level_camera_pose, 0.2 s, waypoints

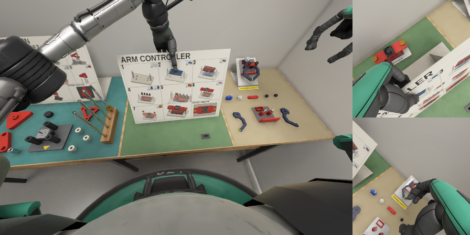R 420 185 336, 0 100 0, -28 0 96, 51, tips 15 14 124, 24 80 125, 7 80 125, -10 40 66, -21 39 59. L -2 292 406, 23 81 -54, -6 -54 -84, 0, tips 16 -38 124, 21 -52 126, 5 -50 125, -12 -47 119, -27 -49 109. Base. Head -6 56. Camera 1367, 0 85 52, 100 0 0
R605546334500600500472500596051t500500500i500500500m500500500r500500500l500500500 L500573352523581446494446416000t500500500i500500500m500500500r500500500l500500500 B500500500 E500500

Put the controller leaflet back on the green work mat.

Ri500501500r500500499l499500499 L499573352524581446493446416000t500477490i499514494m500505498r501503499l501500500
